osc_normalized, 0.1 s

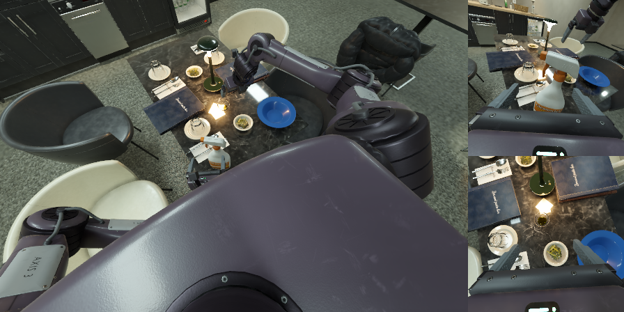R 583 -371 247, 43 -8 -90, -16 -99 1, 110. L 363 -91 218, 78 -52 -36, -52 -85 10, 110. Camera 105 -37 806, 34 -23 -91, -57 -82 0

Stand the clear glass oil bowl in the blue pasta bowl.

[0.066, 0.005, -0.008, 0.000, -0.036, -0.013, -1.00, -0.002, -0.012, -0.011, -0.022, -0.074, -0.028, -1.00]
